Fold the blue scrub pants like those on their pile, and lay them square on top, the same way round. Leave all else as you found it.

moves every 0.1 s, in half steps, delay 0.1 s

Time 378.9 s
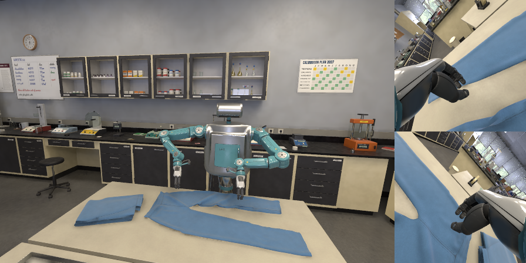C510 R471651554500599490496490401022t515529624i521565625m504565626e434581641 L575659535500600500504500600015t515468624i521438625m504439625e647597548

R500536500e501538502 L500536500e514620550
R500548500e500550500 L502550499e511636560
R500550500e500550500 L502554499500500500500e504632563
R500546500e499546498 L500548500e496622562
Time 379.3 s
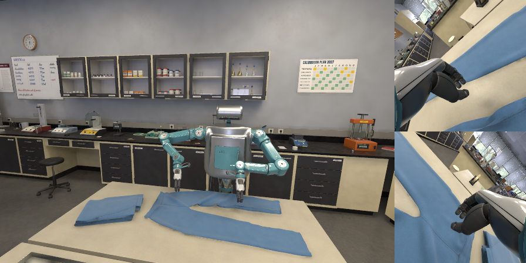C510 R471659554500599490496490401022t515529624i521565625m504565625e434590641 L575667535500600500504500600015t515468624i521438625m504439625e650625560

R500536500e497538500 L501536502e489612560
R500518500e497522500 L501518502e482592558
Re498508501 L500504500e483552544
hold
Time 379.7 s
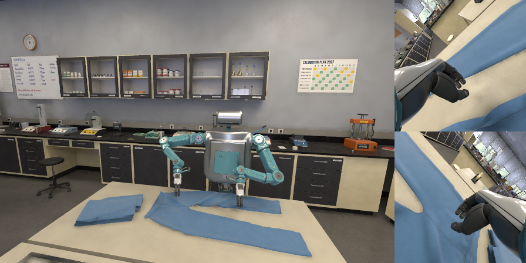C510 R471665554500599490496490401022t515529624i521565625m504565626e434595641 L575673535500600501504499600015t515468624i521438625m504439625e647643571

hold
hold
hold
R489500511t500496500i500504500m500504500 L524500499500502500500t500505500i500496500m500495500
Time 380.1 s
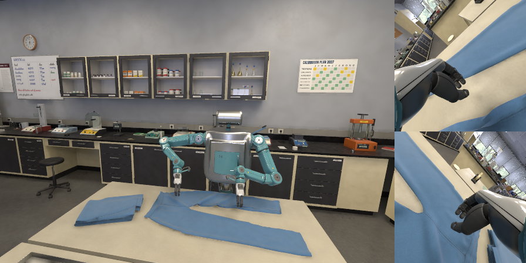C510 R471665554500599490496490401022t515529624i521565625m504565625e434595641 L575673535500600500504500600015t515468624i521438625m504439625e646643572

R477500523502502499500t500490500i500510500m500509500 L550498499500506500500t500510500i500490500m500490500
R468500530503502500500t500489500i500511500m500511500 L567496498500508500500t500512500i500488500m500488500
R465502533503502500500 L573496499500508500500
R462502535503502500500 L577498501500508500500i500496500
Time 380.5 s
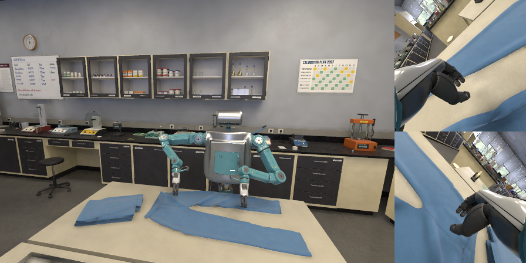C510 R466665559500600491496491401040t515520624i521574625m504574626e433584643 L586673535500600500508500600034t515478624i521428625m504428625e660639575

R461502538504502499500m500501500 L582496501500510500500
R458502541504504499500 L587496503500510500500e596434528
R458502541504504499500 L588498505500510500500e594422532
R458502541 L587498507500512500500e590412536
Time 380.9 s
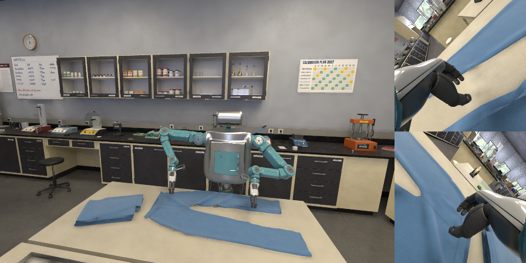C510 R458666567500600493493493400044t515517624i521576625m504576626e434571644 L603672535500600500515500599039t515481624i521426625m504426626e680626582

R458504541504502502500 L588498512500512500500e581402538
R459504542506504501500 L584498516500512500500
R459504542504504499500 L582500517500512500500
R463504540504504499500 L575500520500514500500
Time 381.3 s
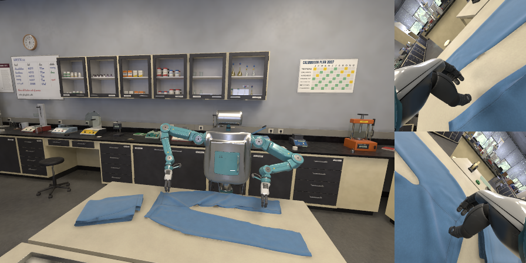C510 R450666575500600496492496400044t515517624i521576625m504576626e435566647 L619672537500600500523501597040t515481624i521426625m504426626e693610588

R466506537506504501500 L569498522500514500500
R469506535506504501500 L561500523500514500500
R469506532504504499500 L557502524500512500500
R472508529 L549502527502512499500
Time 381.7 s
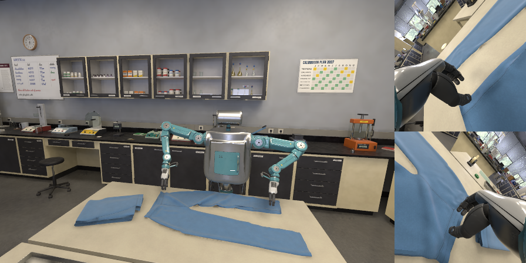C510 R442667584500600499488499401044t515517624i521576625m504576626e437562652 L635671542500600499534501594040t515481624i521426625m504426626e700583593

R477510529503502500500 L543504532503512498500
R478512527504502502500 L539508540503512498500
R480514526504504499500 L538512549504512499500
R483516524 L535514554503512500500
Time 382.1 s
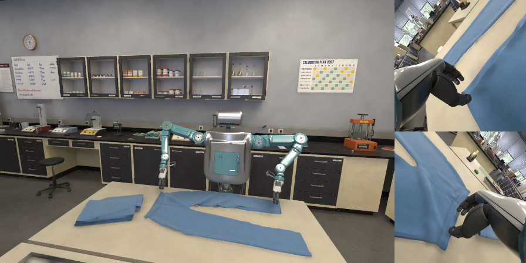C510 R437669589500600501487501401044t515517624i521576625m504576626e438563655 L643672549501600500541499591040t515481624i521426625m504426626e700573595

R483516521503502500500 L531516555502512499500
R486518518503502500500 L526518556503512498500
R488518517503502500500 L522520557503510498500
R491518515503502500500 L518518555502508499500
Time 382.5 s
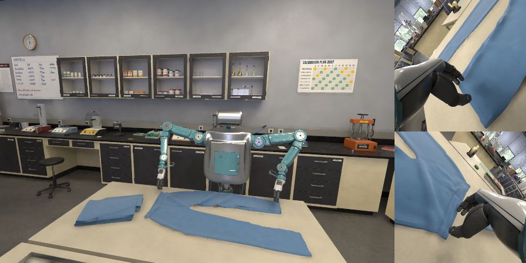C510 R434673594501600503485503401044t515517624i521576625m504576626e438565657 L650676560502600502549497587040t515481624i521426625m504426626e700568598

R491516512503502500500 L515516552502508499500
R495514509502502499500 L512514547503508500500
R496512508502502499500 L508514539503508500500
R497508505 L504508525
